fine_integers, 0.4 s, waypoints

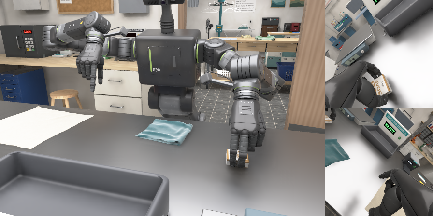R 498 -130 129, 0 1 -100, 98 18 0, 57, tips 12 2 124, 22 105 125, 6 44 68, -10 41 60, -22 41 55. L 680 351 23, 1 0 -100, -100 -8 0, 46, tips 15 -14 124, 24 -75 125, 6 -75 125, -10 -41 58, -21 -40 53. Camera 1257 343 340, -90 -28 -33, -29 96 -1
49823,-12980,12889,-20128,-24069,-80,5732,1199,194,12440,2160,10454,12465,632,4399,6809,-992,4089,6010,-2174,4053,5459,67989,35115,2274,-23088,21286,-92,4628,1501,-1356,12428,2385,-7474,12548,585,-7495,12545,-1016,-4121,5832,-2121,-3956,5333

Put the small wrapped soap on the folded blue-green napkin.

49810,-12985,12892,-20128,-24068,-79,5738,1190,212,12442,2161,10595,12448,634,4399,6818,-998,4099,6005,-2140,4048,5471,67964,35226,2429,-23097,21284,-79,3173,1532,-2164,12364,2305,-7084,12444,583,-7127,12473,-1024,-4155,5766,-2121,-4056,5233
